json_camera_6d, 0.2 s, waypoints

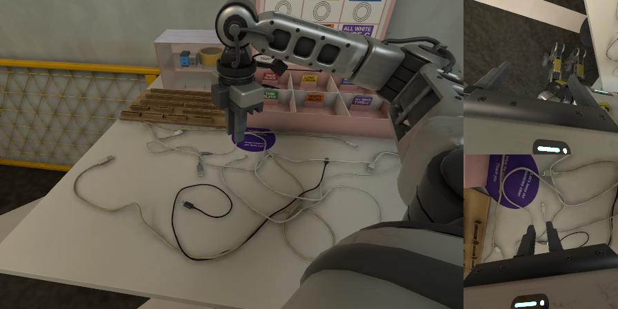R 8 -48 480, -1 74 67, 53 57 -63, 22. L -377 61 -142, 0 74 67, 77 -43 48, 110. Base. Head -40 42. Camera 363, 0 -74 -67
{"right": {"position": [0.008, -0.048, 0.480], "rotation": [0.848, -0.353, 0.396, 0.530, 0.571, -0.627], "gripper": 0.022}, "left": {"position": [-0.377, 0.061, -0.142], "rotation": [-0.642, -0.515, 0.568, 0.767, -0.431, 0.476], "gripper": 0.110}, "base": [0.000, 0.000, 0.000], "head": [-0.695, 0.733]}

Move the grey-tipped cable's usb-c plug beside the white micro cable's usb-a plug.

{"right": {"position": [0.000, -0.051, 0.480], "rotation": [0.557, -0.558, 0.615, 0.830, 0.378, -0.410], "gripper": 0.022}, "left": {"position": [-0.377, 0.061, -0.142], "rotation": [-0.642, -0.515, 0.568, 0.767, -0.431, 0.475], "gripper": 0.110}, "base": [0.000, 0.000, 0.000], "head": [-0.695, 0.732]}
